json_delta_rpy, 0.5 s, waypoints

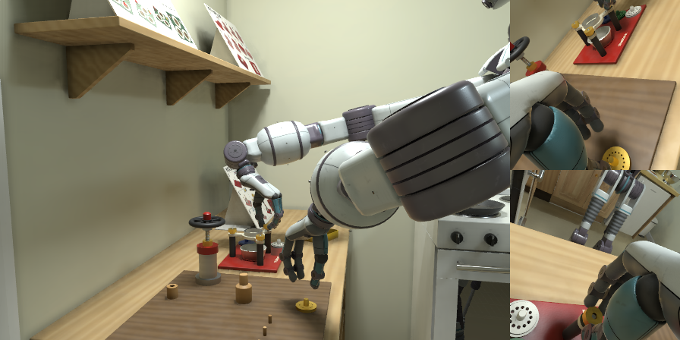R 752 -198 116, 0 0 -100, -96 28 0, 21, tips 21 36 153, 34 78 155, 9 78 154. L 528 151 86, 0 1 -100, -85 53 0, 40, tips 21 -28 153, 34 -88 154, 9 -88 154. Base. Camera 281 1089 457, 37 -92 -12, -93 -37 -1

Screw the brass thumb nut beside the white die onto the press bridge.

{"right": {"position": {"x": -1.6, "y": -0.1, "z": -0.8}, "rotation": {"roll": -0.3, "pitch": 0.0, "yaw": -22.0}, "grip": 0.03, "thumb": {"thumb_x": 1.3, "thumb_y": 12.2, "thumb_z": -3.5}, "index": {"index_x": -0.9, "index_y": -8.0, "index_z": -2.1}, "middle": {"middle_x": 0.0, "middle_y": -5.8, "middle_z": -1.9}}, "left": {"position": {"x": -0.1, "y": -0.3, "z": -0.1}, "thumb": {"thumb_x": 0.2, "thumb_y": -0.4, "thumb_z": 0.1}, "index": {"index_x": 0.0, "index_y": 0.8, "index_z": 0.0}, "middle": {"middle_x": 0.0, "middle_y": -0.1, "middle_z": 0.0}}, "base": {"forward": 0.0, "left": 0.1, "turn_left": 0.0}}
